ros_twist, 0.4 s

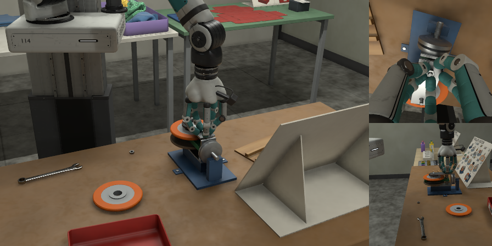R 405 467 130, 0 0 -100, -30 -95 0, 18, tips 0 -14 147, 21 -7 147, 13 18 147, -8 12 147, -13 -4 147. Camera 1439 381 664, -89 3 -45, 3 100 1

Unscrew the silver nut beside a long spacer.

twist: {linear: {x: -0.001, y: 0.000, z: 0.000}, angular: {x: 0.00, y: 0.00, z: 0.00}}
gripper: {position: 0.001}
thumb: {thumb_x: 0.000, thumb_y: 0.010, thumb_z: -0.008}
index: {index_x: -0.023, index_y: 0.008, index_z: -0.010}
middle: {middle_x: -0.013, middle_y: -0.021, middle_z: -0.010}
ring: {ring_x: 0.010, ring_y: -0.016, ring_z: -0.013}
little: {little_x: 0.017, little_y: 0.005, little_z: -0.012}
